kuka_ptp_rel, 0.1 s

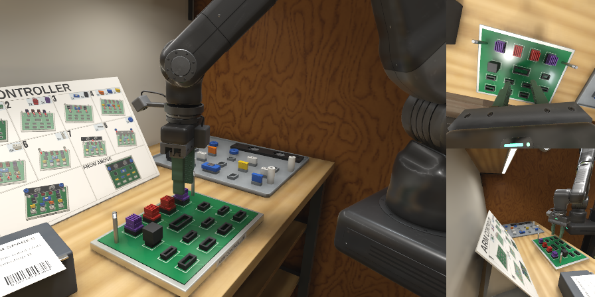R joints -54 39 96 0 44 16, 375 332 114, 0 1 -100, 62 -79 -1, 42. Torso joints 486. Base. Camera -105 638 375, 73 -61 -32, -63 -78 4

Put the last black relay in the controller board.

PTP_REL {A1 1.81, A2 -0.46, A3 0.93, A4 0.13, A5 -0.38, A6 -5.77}
